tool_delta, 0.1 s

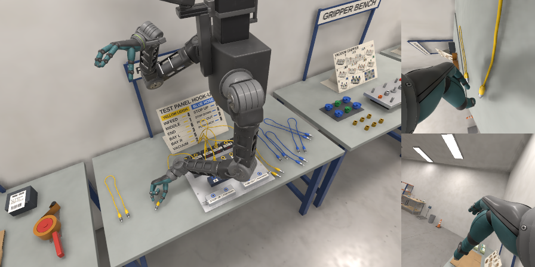R -323 373 751, -30 65 -70, -53 -72 -44, 96, tips 15 -12 123, 21 106 124, 4 106 125, -13 107 122. L -319 1063 668, -22 58 -78, 96 0 -27, 14, tips 15 -26 124, 15 -67 125, 6 -44 74, -10 -40 66. Base. Camera 1109, -6 68 73, 100 9 0

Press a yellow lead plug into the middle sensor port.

R500500500 L501501500500500500500t500500500i500500500m500500500r500500500
